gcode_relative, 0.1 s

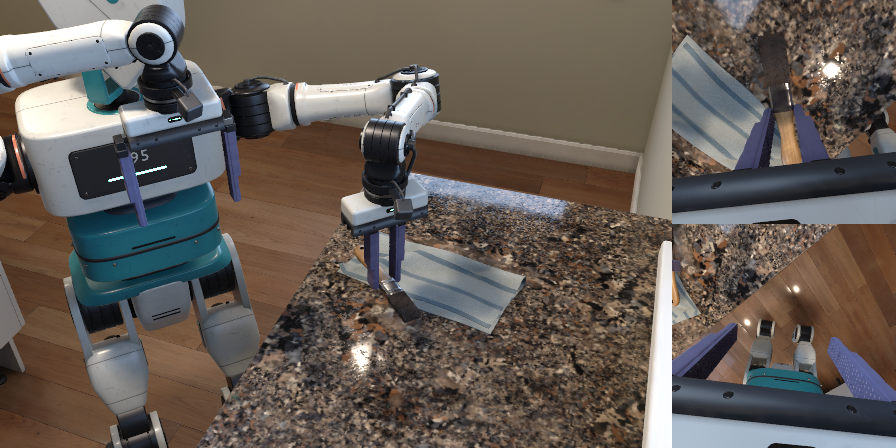R 370 44 1182, 0 0 -100, 0 -100 0, 128. L 438 328 988, 0 -1 -100, 1 -100 1, 28. Camera 1274 -86 1803, -74 29 -60, 39 92 -4

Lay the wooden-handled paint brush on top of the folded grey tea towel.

T2 G91 G1 X-3.4 Y16.9 Z-2.8 A-0.2 B0.0 C2.9 S0.0
